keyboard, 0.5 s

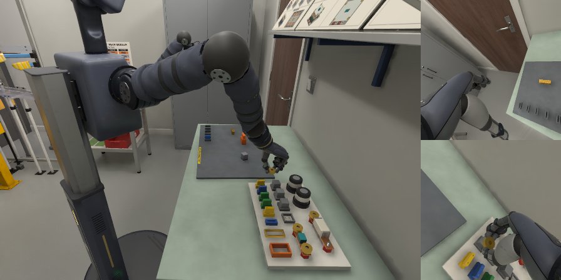R 233 469 680, 0 100 -1, 96 0 30, 20, tips 14 30 124, 23 63 125, 6 65 125, -10 43 56, -22 42 51. L -48 232 1249, 0 100 0, -69 0 -73, 96, tips 15 12 123, 21 -106 124, 4 -106 125, -13 -107 122, -28 -104 102. Base. Camera 572, 0 45 89, 100 0 0

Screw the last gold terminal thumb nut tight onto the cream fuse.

R> d39 r8 s111 e7 x14 middle 0 -1 -1
